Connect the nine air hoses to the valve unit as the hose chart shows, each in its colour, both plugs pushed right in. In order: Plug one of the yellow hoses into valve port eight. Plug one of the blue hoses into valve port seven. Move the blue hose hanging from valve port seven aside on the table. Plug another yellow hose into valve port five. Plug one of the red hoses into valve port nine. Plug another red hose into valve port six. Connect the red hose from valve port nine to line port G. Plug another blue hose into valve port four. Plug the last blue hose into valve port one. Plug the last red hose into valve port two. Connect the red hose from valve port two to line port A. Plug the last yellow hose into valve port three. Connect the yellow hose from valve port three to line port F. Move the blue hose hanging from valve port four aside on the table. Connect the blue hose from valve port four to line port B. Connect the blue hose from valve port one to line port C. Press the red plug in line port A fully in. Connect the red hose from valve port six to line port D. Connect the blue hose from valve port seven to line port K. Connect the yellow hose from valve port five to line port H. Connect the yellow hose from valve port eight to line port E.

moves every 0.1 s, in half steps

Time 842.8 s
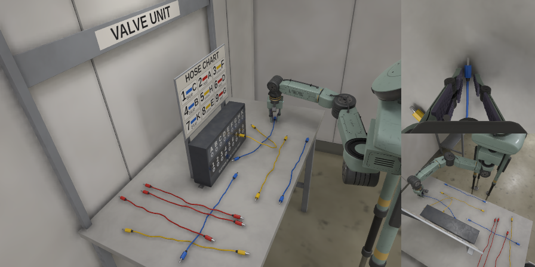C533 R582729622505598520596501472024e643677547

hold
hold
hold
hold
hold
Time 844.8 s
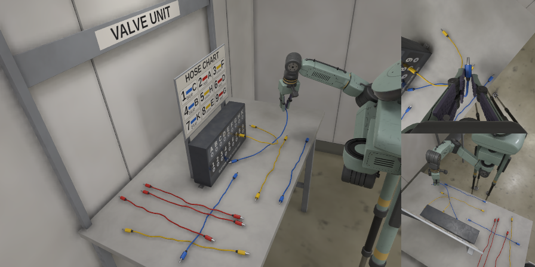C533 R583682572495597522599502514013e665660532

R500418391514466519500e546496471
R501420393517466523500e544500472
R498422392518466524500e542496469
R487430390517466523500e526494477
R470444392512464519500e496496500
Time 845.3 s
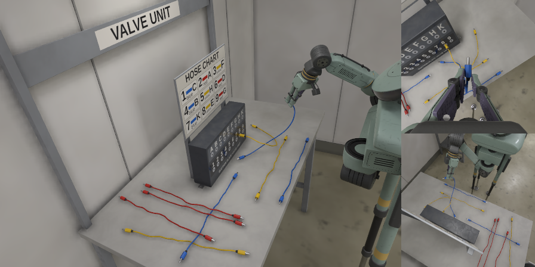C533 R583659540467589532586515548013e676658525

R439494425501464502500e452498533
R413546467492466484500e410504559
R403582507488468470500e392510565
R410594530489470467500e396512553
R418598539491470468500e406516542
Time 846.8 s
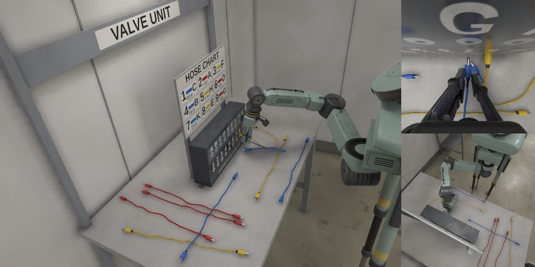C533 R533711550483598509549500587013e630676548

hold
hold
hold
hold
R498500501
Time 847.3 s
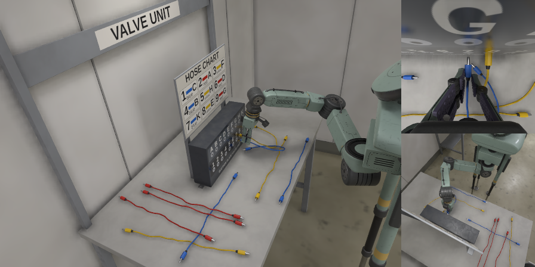C533 R532712550482598510549500587014e630677548

R495500503500498500500
R492502505
R490502506
R490502506
R490500506
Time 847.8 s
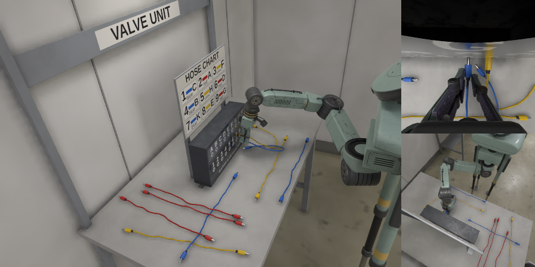C533 R530712552482598509548500588014e628677548

R490500506
R490500506
R488500507
R486500509502500503500
R486500509503500505500
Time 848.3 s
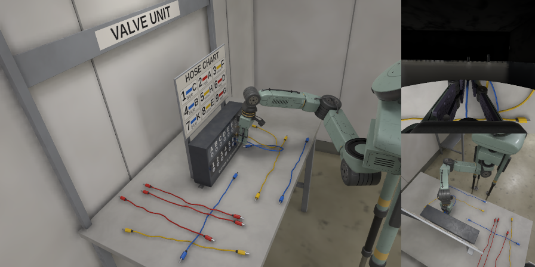C533 R528712553483598509548500588013e626677548

R485500510
R483500511
hold
R497500502501500502500
R500500500
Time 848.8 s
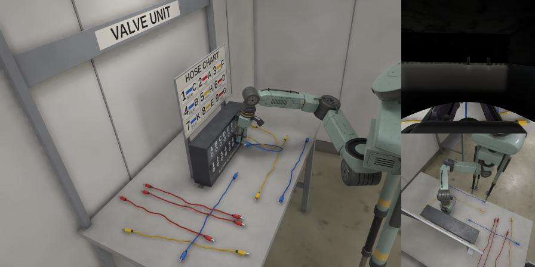C533 R527712553482598509548500588013e625677548

R500500500500500500500
hold
R500500500
hold
hold
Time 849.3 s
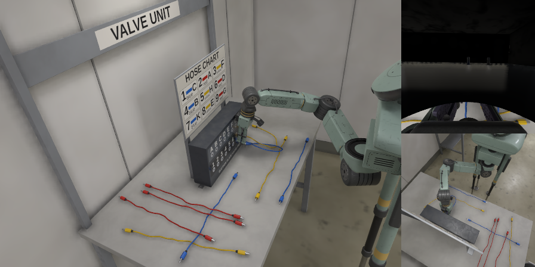C533 R527712553482598509548500588013e625677548

R500500500500500500512
hold
hold
hold
hold
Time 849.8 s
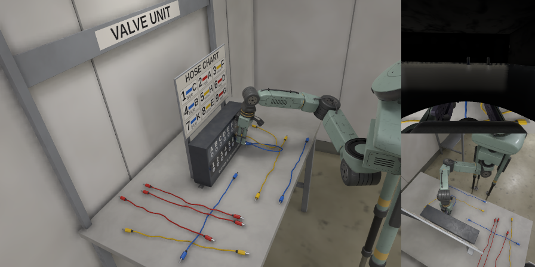C533 R527712553482598509548500588026e625677548

hold
R503490498
R512470493e508478495
R529460494499498498500
R558470506498496494500
R578498522494494487504
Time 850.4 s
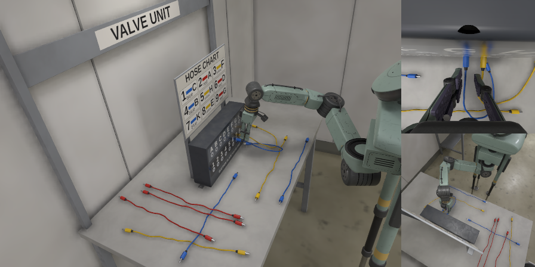C533 R534706553484598509547500588026e629674547

R585528541490492480500e546502497
R577546551489490479500e541490493
R560552543491492482500e528498496
R541546531494494487500e517512501
R522538517
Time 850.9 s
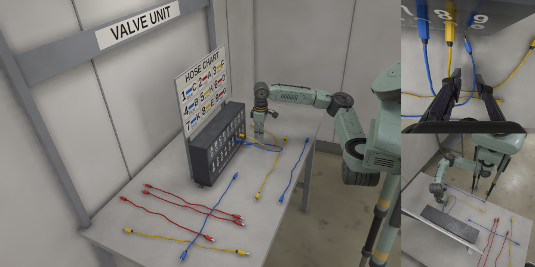C533 R552716563499600500540500592030e639675547

R509526506
R503514501
R500506500
hold
hold
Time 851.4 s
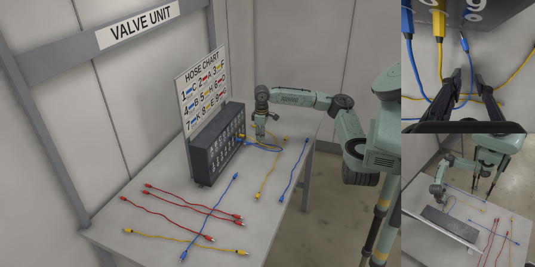C533 R553720564500600500540500592030e640677547

hold
R500512504500498500492
R500526512499496498500
R500534512499494498500
R499534510500494500500
R500530507500496500500
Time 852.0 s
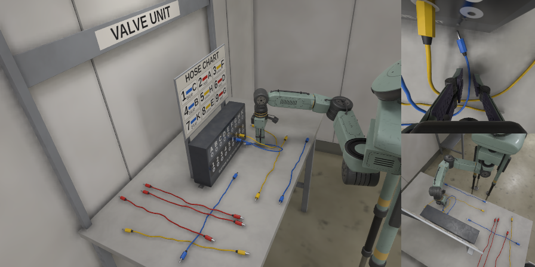C533 R553725566500600500537500593022e639681548

R500524504500498500500e503506501
R499516503
R500508500
R500504500
hold
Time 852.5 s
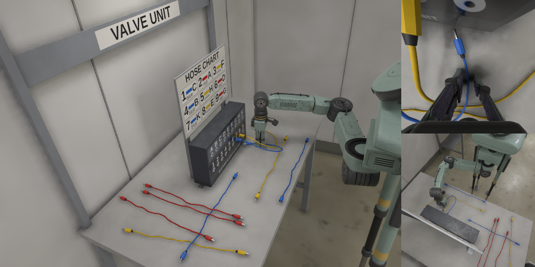C533 R553730567500600500536500593022e640682548

R500502500500500500490
R500502500500500500490
R500502500500500500490
R500502500500500500484
hold
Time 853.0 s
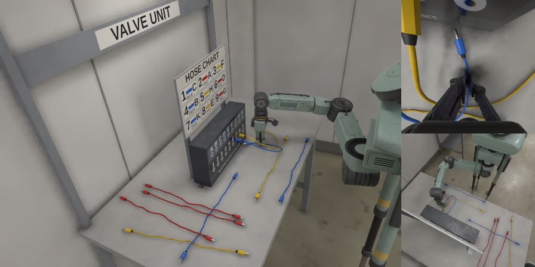C533 R553730567500600500536500593008e640682548

hold
hold
hold
hold
hold
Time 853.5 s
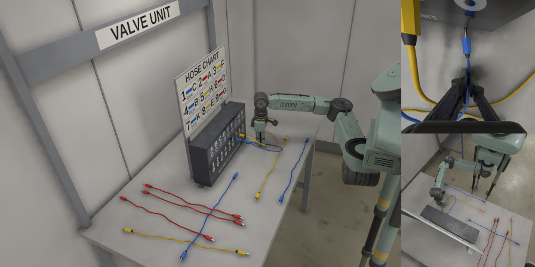C533 R553730567500600500536500593003e640682548

hold
hold
R501480502
R506460501500502500500
R519442504500516500500
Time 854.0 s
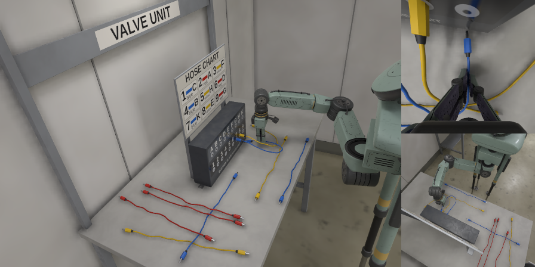C533 R553726567500600500536500593003e640681548

R534434509500532500500e519460488
R546436516500550500500e530456484
R554446523500564500500e538462481
R560460531499572498500e539472483
R558476539499574498500e535480485
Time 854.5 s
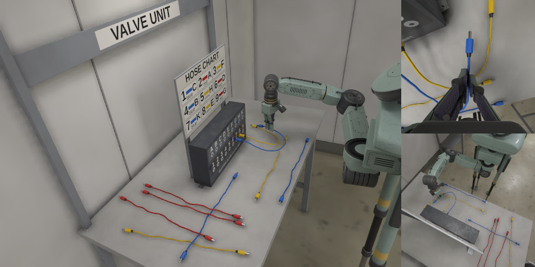C533 R566711572500600500576500565003e648671544

R551492548500576500500e529486486
R551502555500578500500e526490488
R548510557500578500500e521496492
R545516557502576499500e516498495
R542526559502572499500e511500495
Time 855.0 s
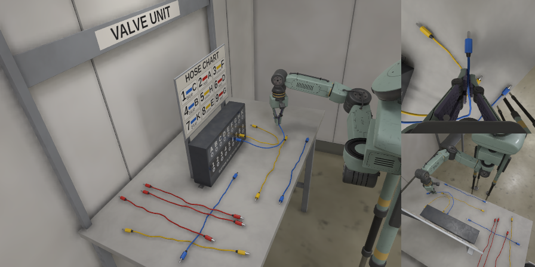C533 R580712588500600499600500494003e654669541

R543532561502570499500
R537542555500558500500
R530550547500546500500
R519552533502524499500
R511548521
